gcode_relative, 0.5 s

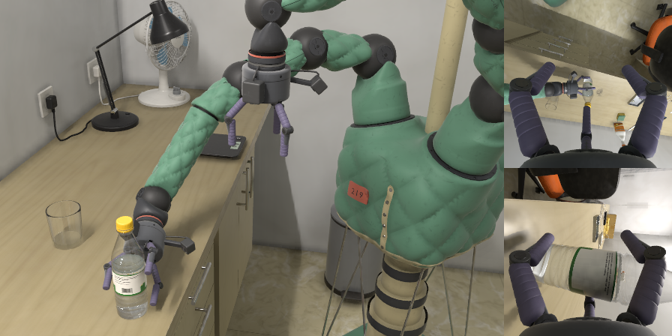R 785 -39 72, 56 79 -26, -28 47 84, 102. L 554 56 362, 0 0 -100, 0 100 0, 102. Camera 1110 799 773, -52 -73 -44, -82 57 2

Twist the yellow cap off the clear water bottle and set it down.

T1 G91 G1 X0.4 Y0.2 Z0.2 A0.0 B0.1 C-0.4 S70.9
